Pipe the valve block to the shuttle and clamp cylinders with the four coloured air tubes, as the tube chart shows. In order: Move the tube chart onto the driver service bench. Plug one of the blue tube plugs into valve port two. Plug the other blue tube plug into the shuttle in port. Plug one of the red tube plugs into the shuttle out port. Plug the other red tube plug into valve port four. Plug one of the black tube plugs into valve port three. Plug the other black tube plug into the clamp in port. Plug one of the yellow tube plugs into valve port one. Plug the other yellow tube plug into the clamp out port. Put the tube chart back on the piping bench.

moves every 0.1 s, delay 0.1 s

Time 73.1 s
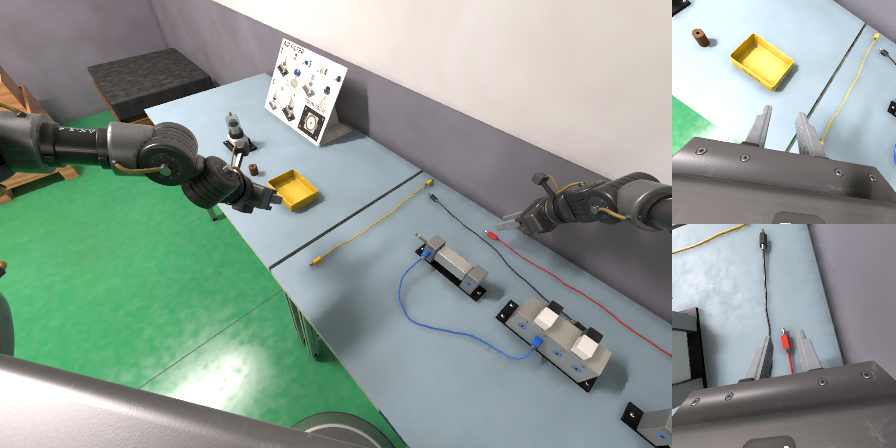C549 R622653381465583543578501563032e629564295 L464624380529575559590500456034e386547327 E512550

hold
hold
hold
R499508499501499500497
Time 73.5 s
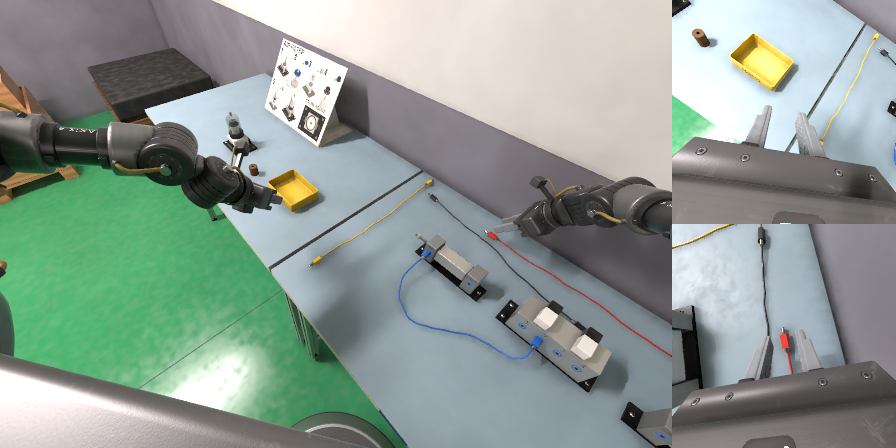C549 R622653381465583543578500563032e629564295 L464624380530575559590500456034e386547327 E512550

R499516498501498500495
R498521497
R499518499500499500500
R499516499
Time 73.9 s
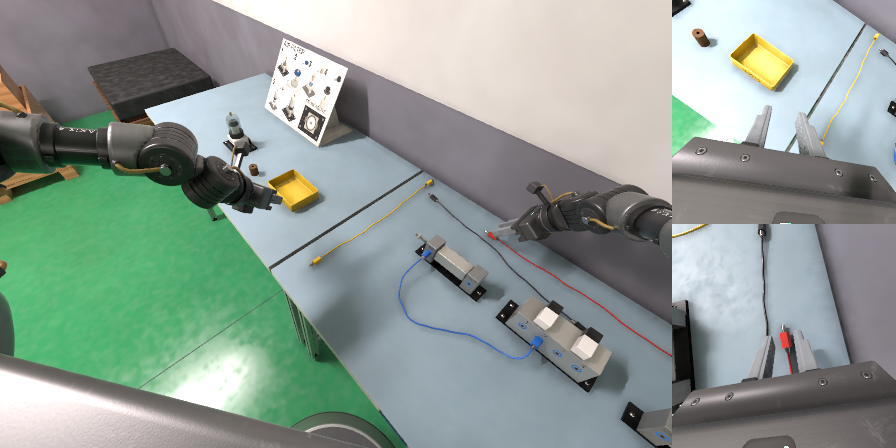C549 R621659381464583543577500564027e627570296 L464624380530575559590500456034e386547327 E512550

R500513500500500500495
R500509500
R500506500
hold
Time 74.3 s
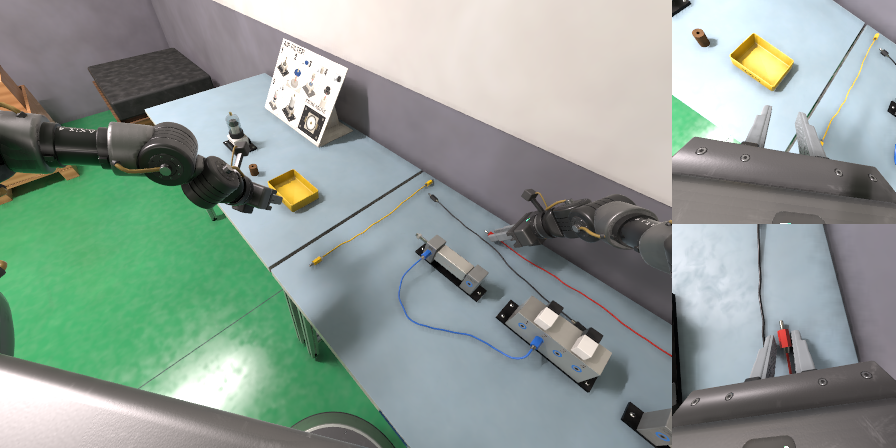C549 R621664381464583543576500564022e625574296 L464624380530575559590500456034e386547327 E512550

hold
hold
R500500500500500500478
hold
hold
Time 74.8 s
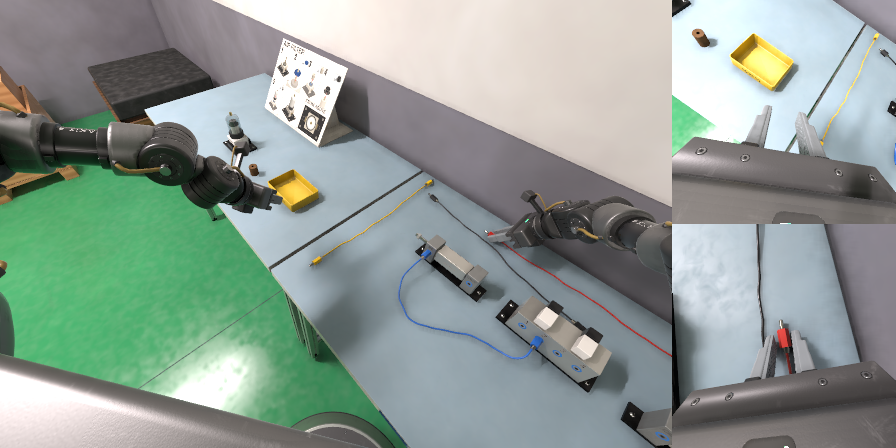C549 R621664381464583543576500564015e625574296 L464624380530575559590500456034e386547327 E512550

hold
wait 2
R500489500
R498476499500502500500
R494466498500508500500e525470487
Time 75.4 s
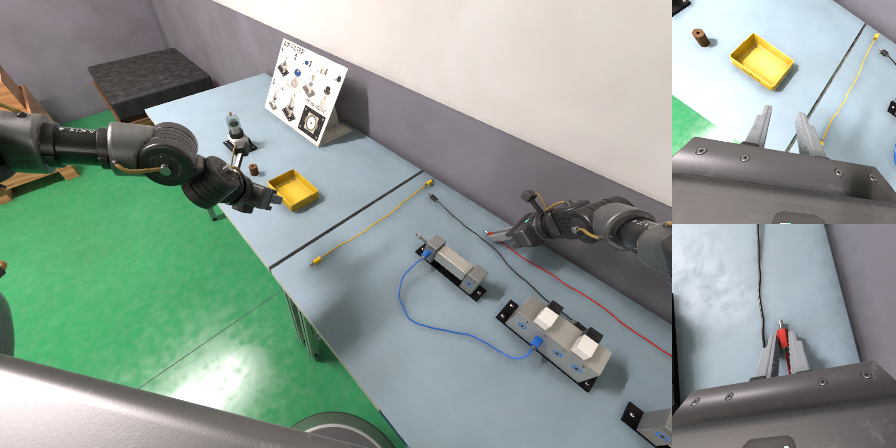C549 R621662381464583543577500564014e627570295 L464624380530575559590500456034e386547327 E512550

R487465495500514500500e527467482
R480466491500522500500
R474470488500528500500
R471473485500531501500
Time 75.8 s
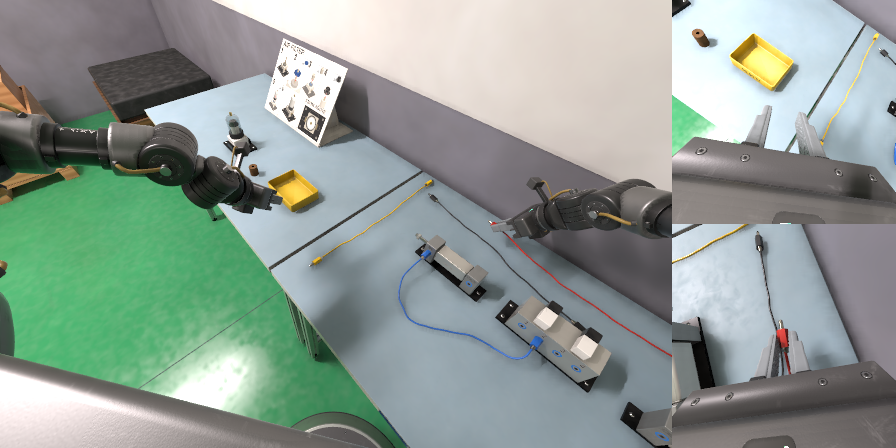C549 R615649378475583550590500544014e638558288 L464624380530575559590500456034e386547327 E512550

R470474483500532500500
R469478477499533500500
R467483470499533500500
R465491462499533500500
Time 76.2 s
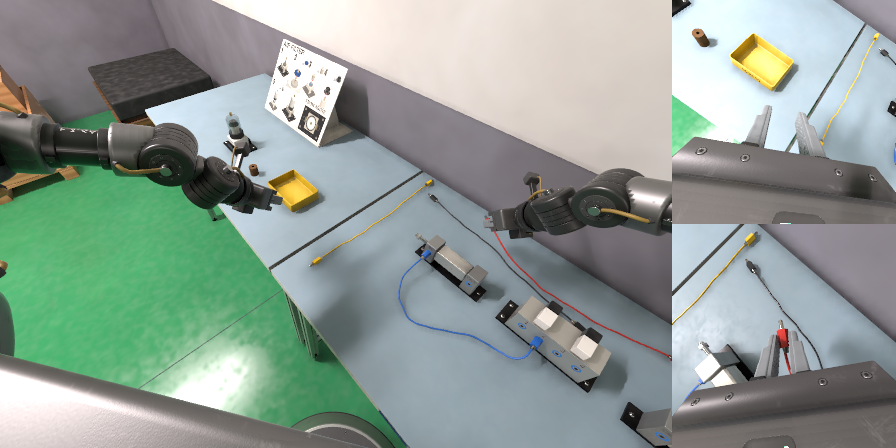C549 R603639370499583556600500501014e638553288 L464624380530575559590500456034e386547327 E512550

R465496456500533499500
R467502453500530499500
R468506453499526499500e450501540
R469509452498525500500e436489543
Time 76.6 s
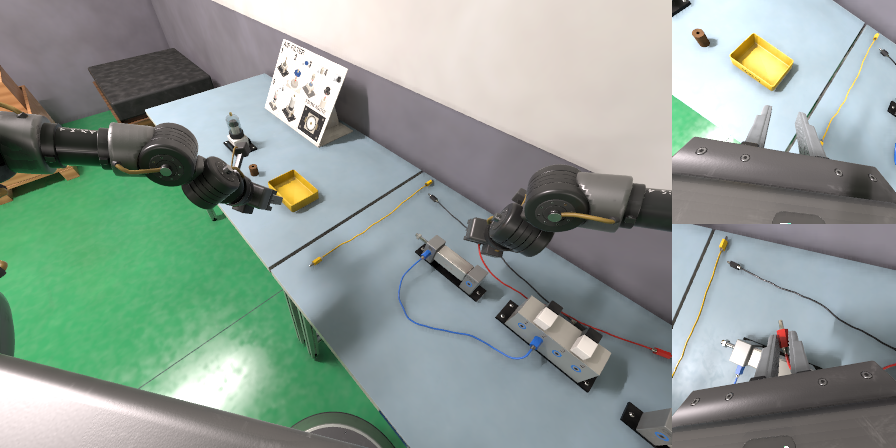C549 R590638353522582552592501460014e625553300 L464624380530575559590500456034e386547327 E512550

R470509451499525499500e419476545 Le500501500
R473510452499525498500e411475539
R475512455498523498500e414483529
R483519466498518499500e434495517
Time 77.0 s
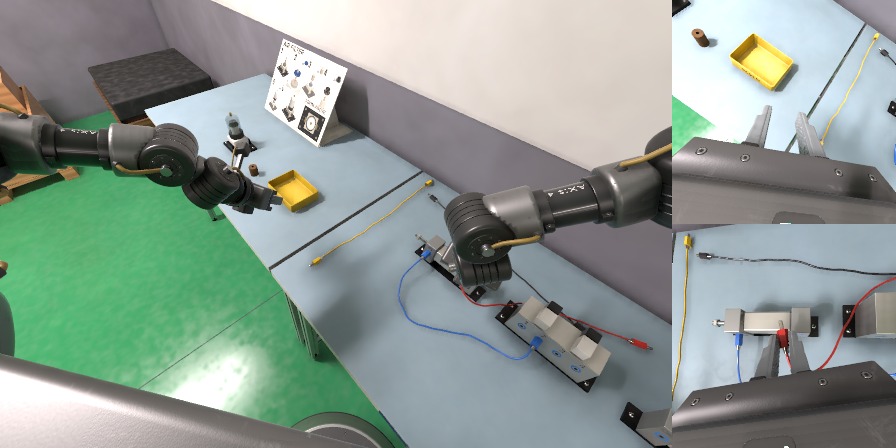C549 R578642334537583543574501433014e594546315 L464625380530575559590499456034e386547327 E512550

R495529481499512499500e455504509
R504532495e477512504
R508528503e493514502
R509519506
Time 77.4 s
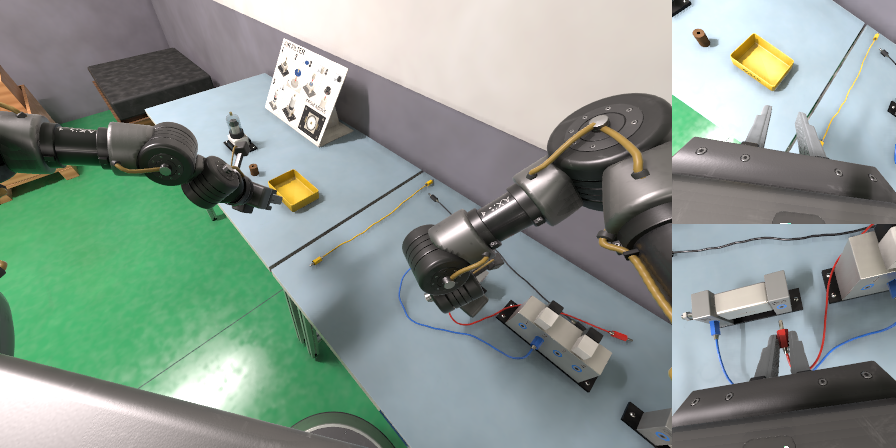C549 R576651328543582536564500423014e581549318 L464624380530575559590500456034e386547327 E512550

R510511508
R508505506
R505502503
hold
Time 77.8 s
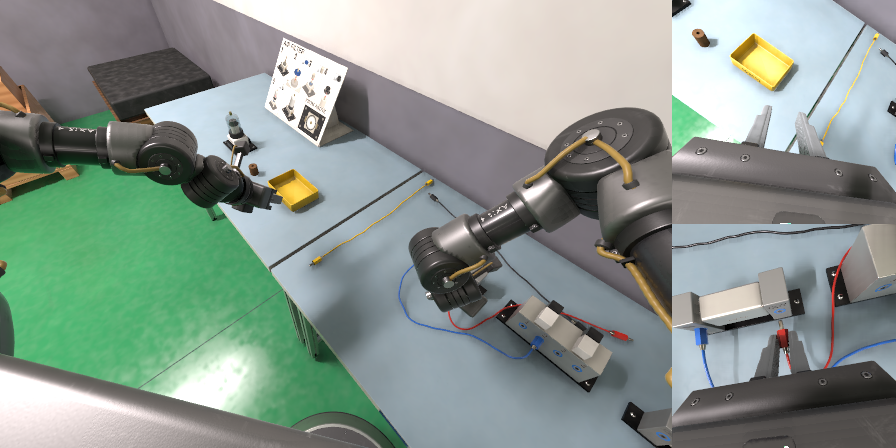C549 R579655331543583536564500423014e585550317 L464623380530575559590500456034e386547327 E512550

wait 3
R500500500
hold
hold
R503500502500501500500
R507500504
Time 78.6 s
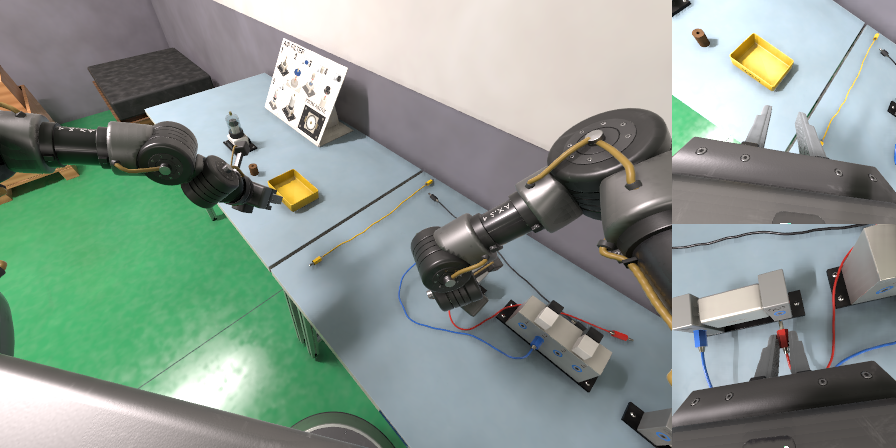C549 R580655331543583536564500423014e585550317 L464623380530575559590500456034e386547327 E512550

R508500505500501501500
R507500505
R507500506
R509500507
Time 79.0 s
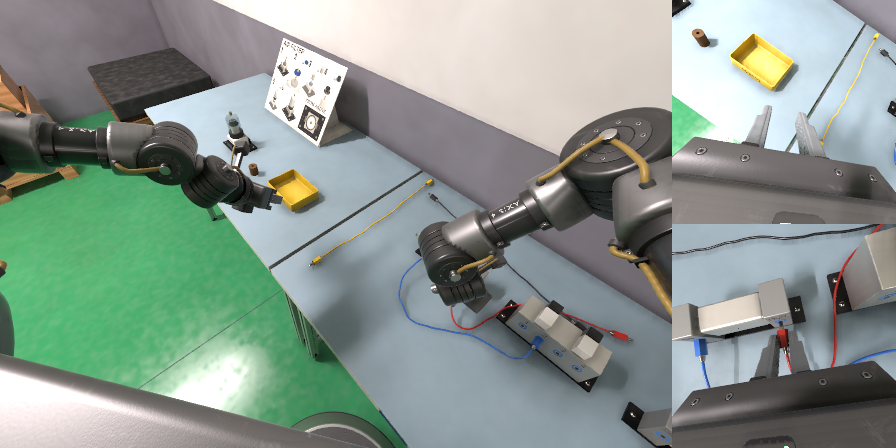C549 R583655333543583535563500423014e589549316 L464623380530575559590500456034e386547327 E512550

R510500508
R510501509
R510501508
hold
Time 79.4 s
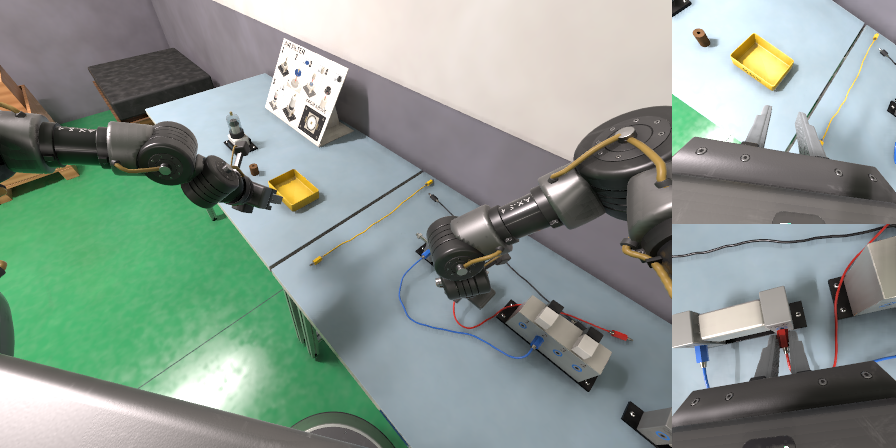C549 R585655335542584535563500423014e592549316 L465623380530575560590499456034e387547327 E512550

R504501503
R501501501
R498501499
R496501497
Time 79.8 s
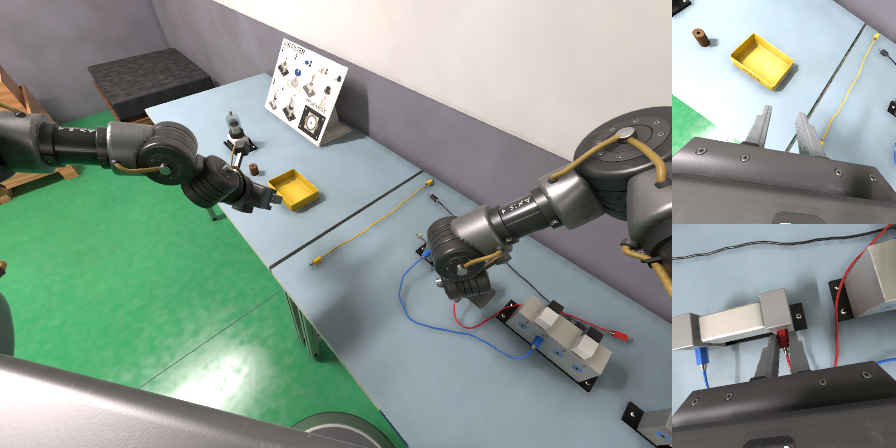C549 R584655334543583535563500423014e591549316 L464623380530575559590500456034e386547327 E512550

hold
hold
R496500497
L499500499
hold
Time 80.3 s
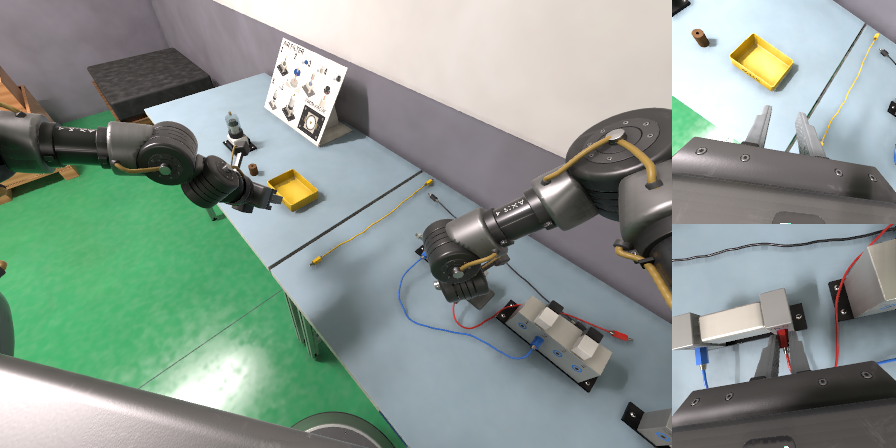C549 R584655334544582536563500423014e589550316 L464624380529575559590500456034e386547326 E512550

R496500497499500501512
R497500498
R498500498
hold
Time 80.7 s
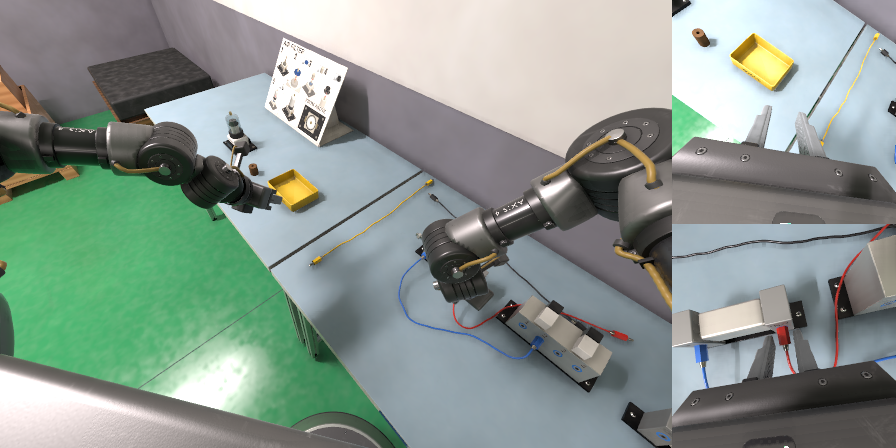C549 R584655334543583536563500423026e590549316 L464624380530575559590500456034e386547327 E512550

hold
hold
hold
L500499500
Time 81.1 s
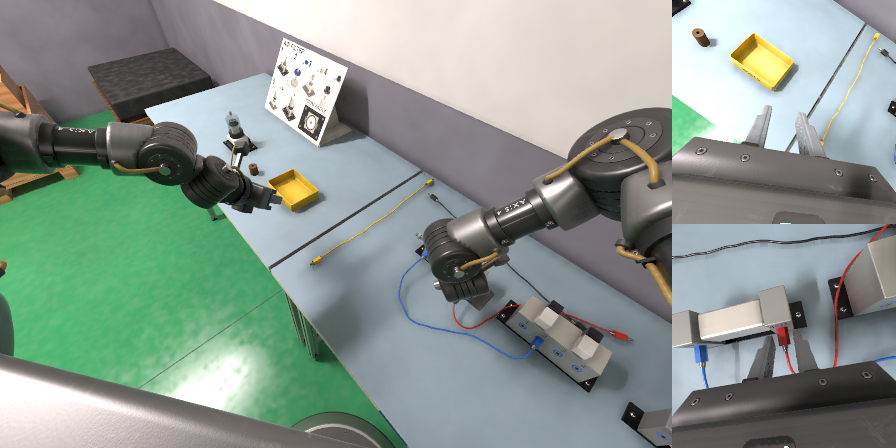C549 R584655334543583535563500423026e590549316 L464624380530575559590500456034e386547326 E512550

hold
hold
hold
R498487498
R496474497500499500503
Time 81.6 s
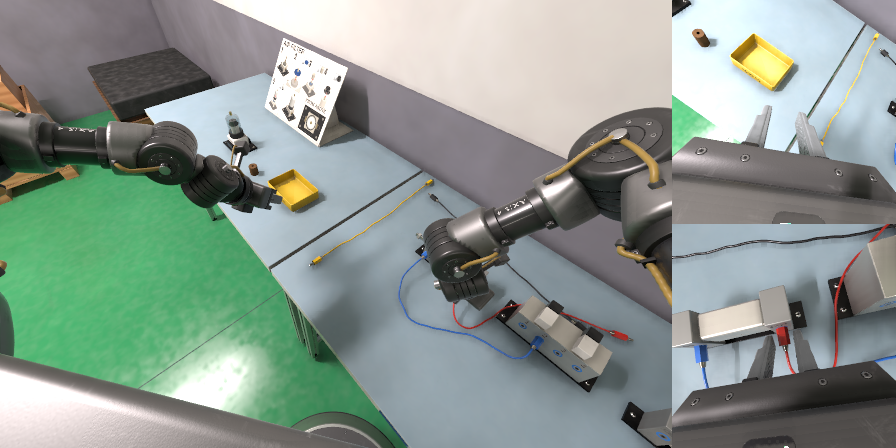C549 R584655334543583535563500423026e590548316 L464623380530575559590500456034e386547327 E512550

R496463501500497500500
R500462509501493499504e508463495
R509466527502485499500e524469490
R517474543503478499506e553486481
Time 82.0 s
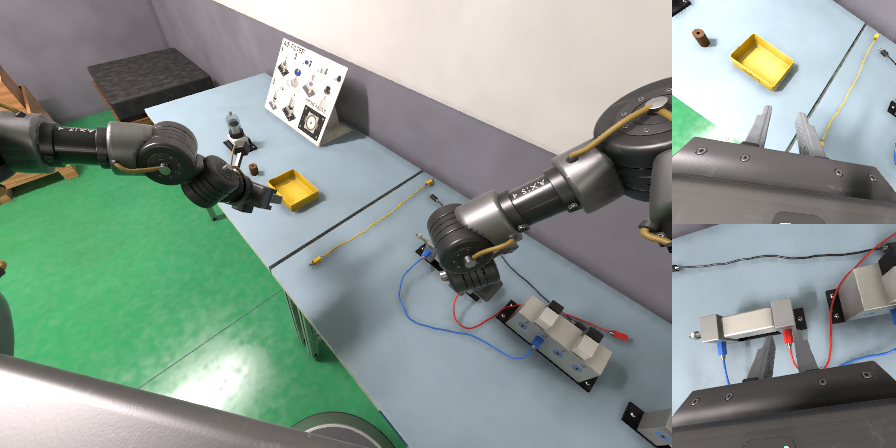C549 R583641336541582539569501427026e594536314 L464624380530575559590499456034e386547327 E512550

R524479549503472499500e576501470
R527481546504469498500e582505460
R525479531505467498500e583511450
R521478515506467499500e582519441
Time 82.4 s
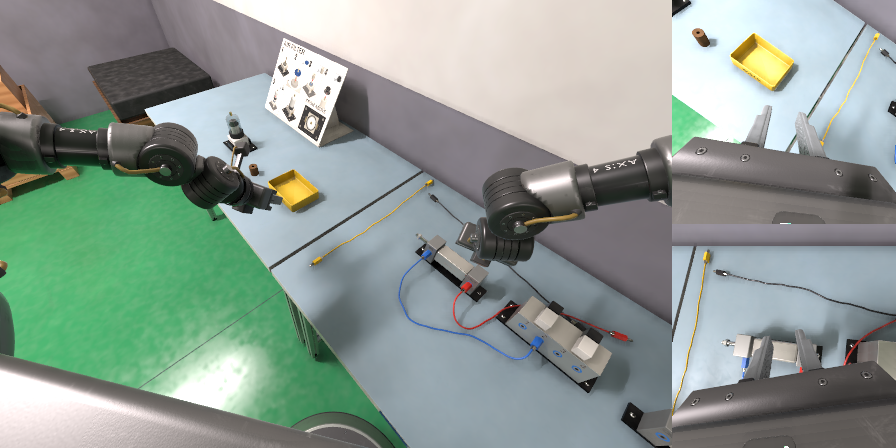C549 R591633354525580555591501458032e623537300 L464624380530575559590500456034e386547326 E512550

R516480500506470499500e570518439
R513482493505474499500
R508488491504480499500
R505491493503485500500
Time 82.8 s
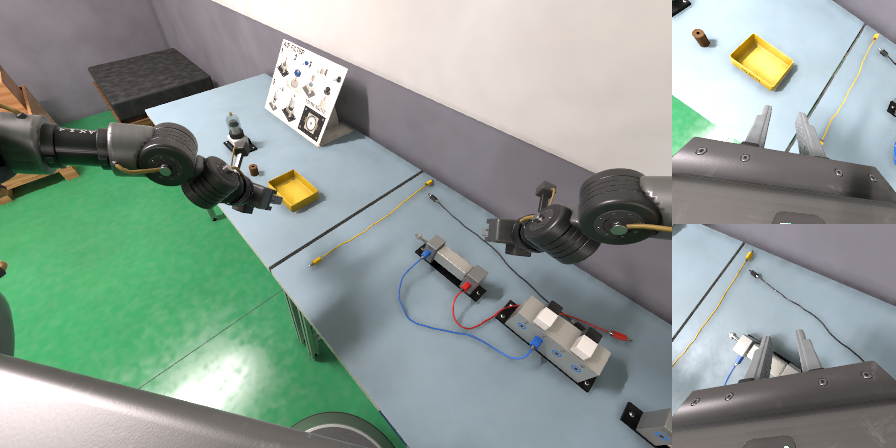C549 R598626354503576565600500495032e645541280 L464624380530575559590500456034e386547327 E512550

R502496496501491500500
R501498498
hold
hold
